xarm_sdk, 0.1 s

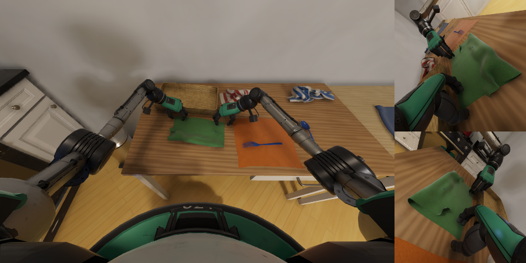R 531 -137 836, 6 3 -100, 14 99 4, 43, tips 15 18 124, 23 76 125, 6 76 125, -10 40 66, -22 39 60. L 571 107 836, 12 -3 -99, 7 100 -2, 43, tips 14 -18 124, 24 -76 125, 7 -76 125, -10 -40 66, -22 -39 59. Base. Head 0 52. Camera 95 0 1376, 58 0 -82, 0 -100 0
right.set_servo_cartesian([531.2, -136.9, 836.0, 177.8, 3.3, 171.8])
right.set_gripper_position(381)
right.move_thumb(14.5, 17.5, 124.4)
right.move_index(23.5, 75.6, 125.4)
right.move_middle(6.3, 75.6, 125.2)
right.move_ring(-10.0, 40.2, 65.9)
right.move_little(-21.7, 39.2, 59.6)
left.set_servo_cartesian([570.8, 107.3, 835.6, -178.7, 7.3, 176.1])
left.set_gripper_position(377)
left.move_thumb(14.2, -18.1, 124.4)
left.move_index(23.6, -75.7, 125.3)
left.move_middle(6.5, -75.8, 125.2)
left.move_ring(-9.9, -40.2, 65.7)
left.move_little(-21.6, -39.3, 59.5)
base.move(0.0, 0.0, 0.0)
head.move(-0.1, 51.9)

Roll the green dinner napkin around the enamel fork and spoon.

right.set_servo_cartesian([532.4, -130.9, 835.6, 177.7, 3.3, 171.8])
right.set_gripper_position(288)
right.move_thumb(14.5, 23.3, 124.4)
right.move_index(23.5, 71.0, 125.4)
right.move_middle(6.3, 71.0, 125.2)
right.move_ring(-10.0, 40.2, 66.1)
right.move_little(-21.5, 39.2, 59.6)
left.set_servo_cartesian([569.9, 101.2, 834.2, -178.5, 7.2, 176.2])
left.set_gripper_position(293)
left.move_thumb(15.2, -23.2, 124.5)
left.move_index(23.6, -71.1, 125.3)
left.move_middle(6.5, -71.3, 125.2)
left.move_ring(-9.9, -40.3, 65.9)
left.move_little(-21.2, -39.2, 59.3)
base.move(-0.1, 0.0, 0.0)
head.move(0.0, 51.9)
